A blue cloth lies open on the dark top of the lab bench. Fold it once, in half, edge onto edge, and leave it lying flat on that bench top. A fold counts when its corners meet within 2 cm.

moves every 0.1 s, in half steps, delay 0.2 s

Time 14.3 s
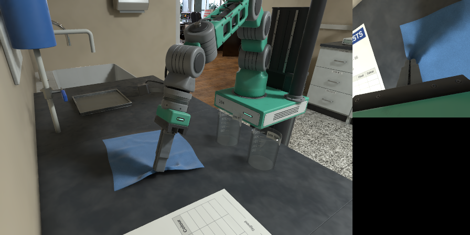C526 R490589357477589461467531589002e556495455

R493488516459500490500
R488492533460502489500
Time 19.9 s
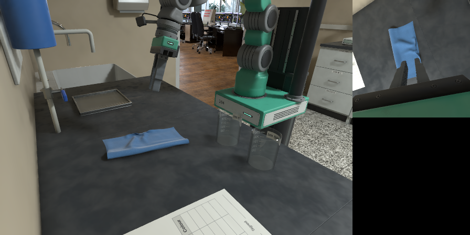C526 R484556411475594476465514593020e571475485

hold
hold
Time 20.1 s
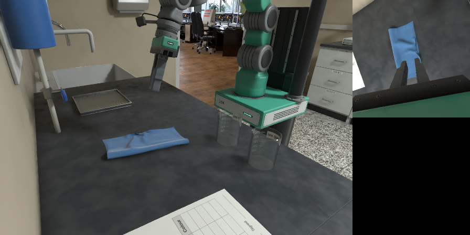C526 R484556411475594476465514593020e571475485

hold
hold
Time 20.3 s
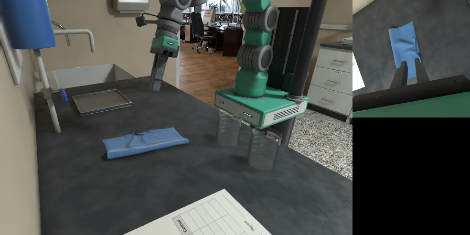C526 R484556411475594476465514593020e571475485

done
